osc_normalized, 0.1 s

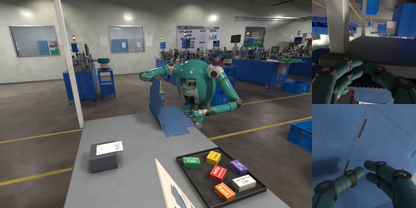R 604 -22 853, 36 36 -86, 14 89 43, 0, tips 0 -8 144, 12 8 146, -12 10 145. L 499 124 765, 76 -65 -1, 65 76 0, 4, tips 0 11 145, 12 -10 146, -12 -10 147. Base. Camera 1604 712 1304, -75 -58 -33, -60 80 -3

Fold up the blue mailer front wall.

[0.024, 0.018, -0.053, 0.000, 0.000, 0.000, 1.00, 0.000, 0.000, 0.000, 0.000, 0.000, 0.000, 0.000, 0.000, 0.000, 0.000, 0.000, 0.000, 0.000, 0.000, 0.000, 0.94, 0.000, 0.000, 0.000, 0.000, 0.000, 0.000, 0.000, 0.000, 0.000, 0.000, 0.000, 0.000]
